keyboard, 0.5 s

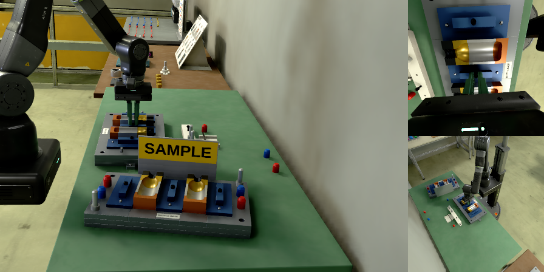R -193 481 1296, 0 100 -1, -99 0 -16, 8. Base. Camera 1412, 2 37 93, 100 -6 0

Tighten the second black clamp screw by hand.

> s1 e38 z15
